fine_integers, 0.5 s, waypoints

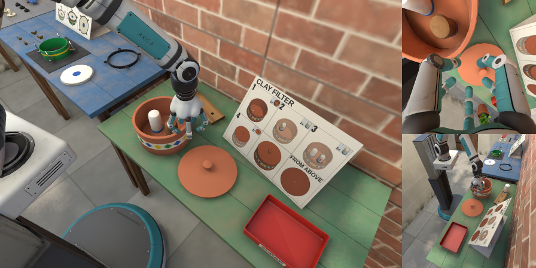R 457 -293 188, 0 0 -100, -33 -94 0, 60, tips 0 -38 147, 36 -12 146, 22 31 147, -22 31 147, -36 -11 147. Base. Camera 14 -578 805, 55 29 -78, 47 -88 0
45716,-29271,18810,30913,-5325,0,5996,0,-3820,14677,3592,-1180,14639,2213,3062,14668,-2225,3075,14671,-3563,-1147,14693,0,0,0

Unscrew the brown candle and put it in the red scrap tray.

47907,-22773,17990,25676,-18037,-10,6016,0,-3829,14676,3600,-1191,14634,2225,3066,14663,-2268,3027,14663,-3575,-1147,14688,-16,10,1
